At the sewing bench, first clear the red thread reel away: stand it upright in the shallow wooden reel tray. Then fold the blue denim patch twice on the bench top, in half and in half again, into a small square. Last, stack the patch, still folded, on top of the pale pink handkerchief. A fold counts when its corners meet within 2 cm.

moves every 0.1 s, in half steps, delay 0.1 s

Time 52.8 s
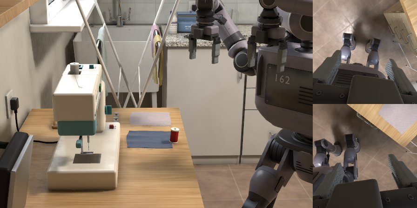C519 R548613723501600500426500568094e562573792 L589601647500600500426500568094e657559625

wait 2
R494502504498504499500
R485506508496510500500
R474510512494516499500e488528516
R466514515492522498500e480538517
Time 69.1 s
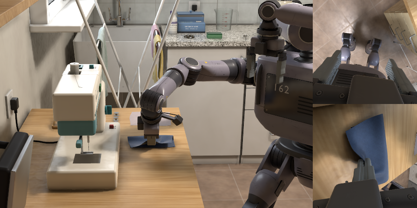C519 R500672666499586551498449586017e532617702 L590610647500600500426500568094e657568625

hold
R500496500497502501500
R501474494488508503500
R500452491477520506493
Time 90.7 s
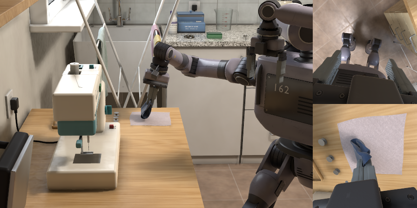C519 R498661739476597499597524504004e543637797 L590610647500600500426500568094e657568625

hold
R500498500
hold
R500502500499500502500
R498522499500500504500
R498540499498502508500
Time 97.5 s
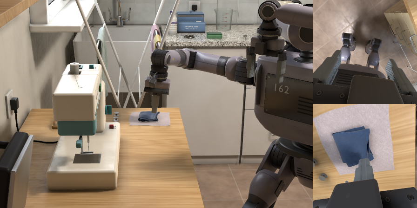C519 R503667732489599500599511495000e540628795 L590610647500600500426500568094e657568625

R496516498500500496500
R496532500499500493500
R499532502501500494500
R505524503500500496500
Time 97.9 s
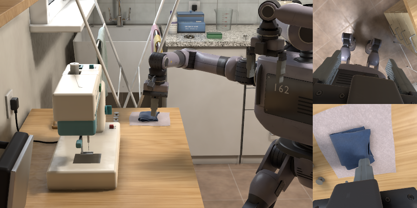C519 R502672732493600500600507495000e540628795 L589610647500600500426500568094e657568625

R508520502
R507516504499500497500
R505510503
R502504501
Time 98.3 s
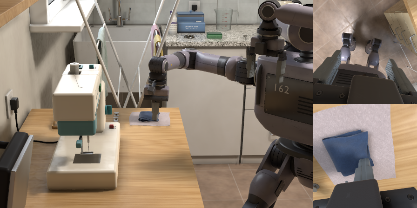C519 R503675732495600500600505495000e541628796 L590610647500600500426500568094e657568625

hold
hold
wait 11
R502474501500498504510
R505446503500498509538
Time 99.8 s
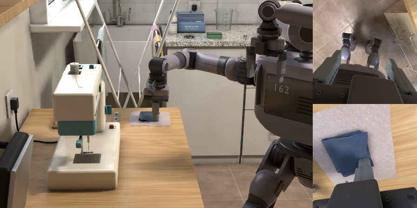C519 R504673733494600500600506496000e541628796 L589610647500600500426500568094e657568625

R517426506499496515500
R530420512499494520540
R539420517501492521540
R539424515501492521540e511508510
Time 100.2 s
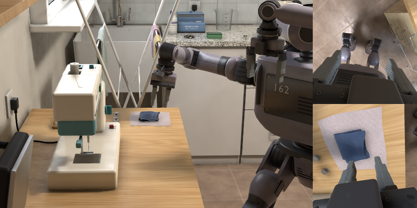C519 R509657735481598499598519500068e544628799 L590610647500600500426500568094e657568625

R532438511500494518526e505506504
R524454510500496513500e503506499
R513476506
R504492502
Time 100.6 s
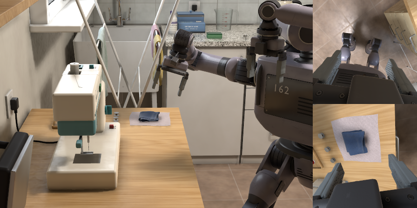C519 R515646737470596499595530503094e544629799 L590610647500600500426500568094e657568625

hold
hold
hold
hold
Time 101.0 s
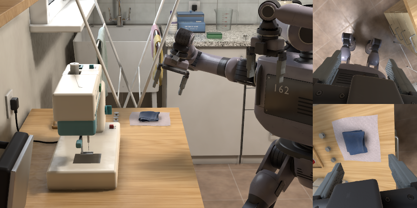C519 R514646737471596499596529503094e544629799 L590610647500600500426500568094e657568625

hold
hold
hold
hold
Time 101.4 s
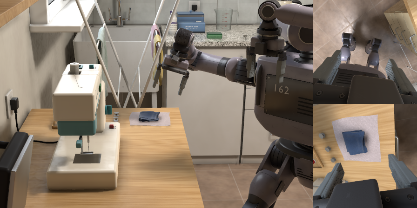C519 R514646737471596499596529503094e544629799 L590610647500600500426500568094e657568625

done
